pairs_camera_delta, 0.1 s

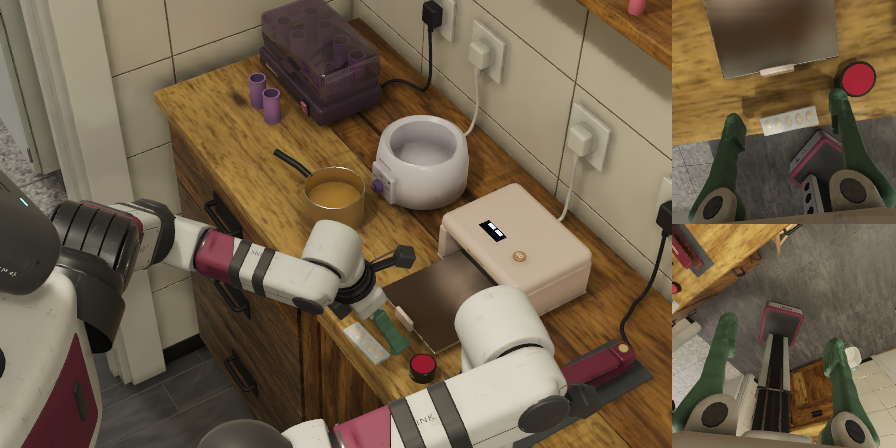R 140 240 1079, 1 71 71, -24 69 -69, 100. L 58 142 1640, 30 51 80, 58 57 -58, 97. Camera 1305, -1 -71 -71

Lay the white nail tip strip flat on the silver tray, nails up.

R: position x=+1 y=+0 z=+0 | L: position x=-8 y=+16 z=+6 rotation rx=-0.4 ry=-1.3 rz=+0.0
